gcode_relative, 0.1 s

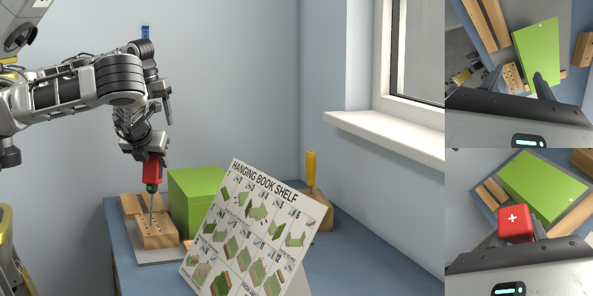R 405 14 231, 36 64 -68, 86 -52 -4, 42. L 445 208 297, 18 0 -98, 85 -50 16, 64. Base. Camera 186 -1546 613, 24 95 -22, 97 -25 -3

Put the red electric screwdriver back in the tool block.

T1 G91 G1 X16.6 Y-9.1 Z10.2 A0.4 B-0.5 C-1.7 S32.0
